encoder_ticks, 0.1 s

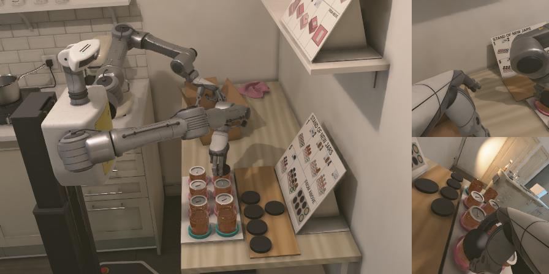R joints 99 0 -101 48 -72 107 -8, 539 108 80, 0 -1 -100, -34 -94 1, 66, tips 12 11 134, 26 92 135, 7 93 135, -11 47 60. L joints 93 110 -100 121 -88 36 -134, 500 361 228, 4 -34 -94, -99 -13 0, 104, tips 9 10 133, 25 -111 135, 7 -113 135, -11 -44 71. Torso joints 718. Base. Camera 539 -1391 1101, -3 86 -50, 100 1 -5
3171,2044,893,2593,1234,3264,1959,66,12,11,134,26,92,135,7,93,135,-11,47,60,3110,3298,915,3428,1043,2457,528,104,9,10,133,25,-111,135,7,-113,135,-11,-44,71,718,0,0,2048

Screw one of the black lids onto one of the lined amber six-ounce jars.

3167,2043,893,2594,1233,3257,1962,51,15,49,126,24,72,133,7,73,131,-11,46,61,3110,3298,915,3426,1045,2457,526,104,9,11,133,25,-112,135,7,-113,135,-11,-44,71,717,0,0,2048
